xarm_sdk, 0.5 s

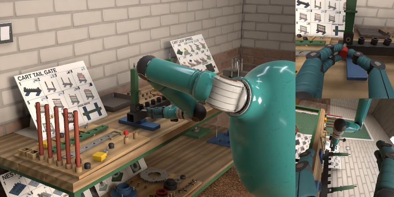R 287 -174 962, 23 95 21, -24 -15 96, 126, tips 0 -75 146, 12 74 147, -12 74 147. L 548 135 952, 96 24 -14, 25 -97 0, 7, tips 0 13 144, 12 -11 146, -12 -10 146. Base. Camera -814 1294 1523, 74 -62 -28, -64 -77 -1
right.set_servo_cartesian([287.3, -174.0, 961.9, 77.7, 10.9, 164.0])
right.set_gripper_position(850)
right.move_thumb(0.0, -75.0, 145.6)
right.move_index(11.5, 73.7, 146.7)
right.move_middle(-11.5, 73.7, 146.7)
left.set_servo_cartesian([547.8, 135.2, 952.3, 180.0, -81.8, 14.3])
left.set_gripper_position(46)
left.move_thumb(0.0, 13.4, 144.4)
left.move_index(11.5, -11.1, 145.9)
left.move_middle(-11.5, -10.1, 145.9)
base.move(0.0, 0.0, 0.0)

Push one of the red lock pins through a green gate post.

right.move_thumb(0.0, -74.9, 145.6)
right.move_index(11.5, 73.6, 146.8)
right.move_middle(-11.5, 73.6, 146.8)
left.set_servo_cartesian([563.8, 131.2, 944.7, 261.8, -89.9, -67.4])
left.set_gripper_position(0)
left.move_thumb(0.0, -15.2, 127.8)
left.move_index(11.5, 12.9, 132.9)
left.move_middle(-11.5, 12.9, 132.9)
